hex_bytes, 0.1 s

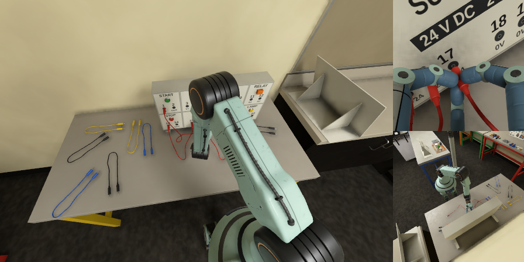R 52 696 550, 13 38 92, 56 73 -39, 8, tips 0 -9 130, 12 5 132, -12 5 132. Base. Head -9 54. Camera 762, 0 81 58, 100 0 0

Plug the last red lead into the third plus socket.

7F97EA821800800800FFF80081E7E47CD7E67CD8337E67CD800800800800800
